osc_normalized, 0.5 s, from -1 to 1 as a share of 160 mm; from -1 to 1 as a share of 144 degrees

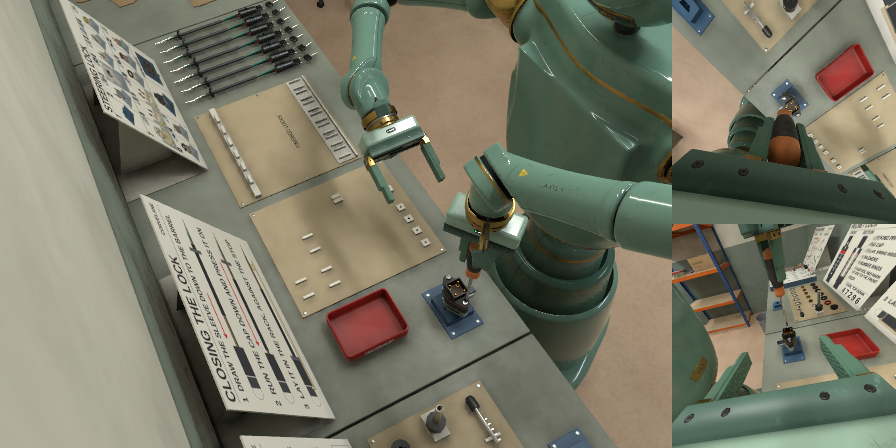R 379 -83 992, 1 93 -36, 100 -1 1, 95. L 387 120 1035, 0 0 -100, 58 -82 0, 29. Base. Camera 793 515 1919, -22 -52 -82, -89 45 -5

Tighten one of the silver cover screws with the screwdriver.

[0.000, 0.000, 0.000, 0.000, 0.000, 0.000, -0.73, -0.007, -0.004, -0.029, 0.003, -0.002, 0.001, 1.00, 0.000, 0.000, 0.000]
